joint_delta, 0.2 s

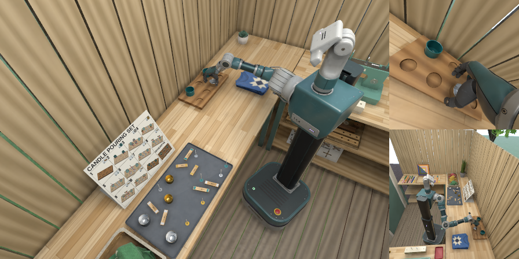R joints -49 23 78 98 47 -65 14, 38 -686 81, 3 3 -100, 33 -94 -2, 65, tips 15 7 124, 23 86 126, 6 87 126, -10 41 65, -21 40 59. Torso joints 697. Base. Camera 836 268 1187, -33 -51 -79, -79 62 -6

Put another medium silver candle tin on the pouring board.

R527499455575443464573501t500499500i500500500m500500500r500499500l500500500 B500500500
